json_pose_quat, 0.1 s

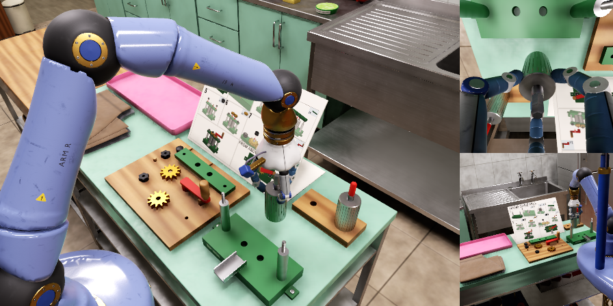R 546 -48 140, 1 0 -100, 51 86 1, 42, tips 0 -28 146, 26 15 146, -25 14 146. Base. Camera 116 -414 720, 49 59 -64, 74 -67 -5
{"arm": {"position": [0.546, -0.048, 0.140], "rotation": [0.006, 0.262, 0.965, 0.002], "gripper": 0.042, "thumb": [0.000, -0.028, 0.146], "index": [0.026, 0.015, 0.146], "middle": [-0.025, 0.014, 0.146]}, "base": [0.000, 0.000, 0.000]}

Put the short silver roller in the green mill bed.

{"arm": {"position": [0.494, -0.041, 0.141], "rotation": [0.001, 0.262, 0.965, 0.000], "gripper": 0.027, "thumb": [0.000, -0.004, 0.134], "index": [-0.004, -0.003, 0.128], "middle": [0.007, -0.004, 0.127]}}
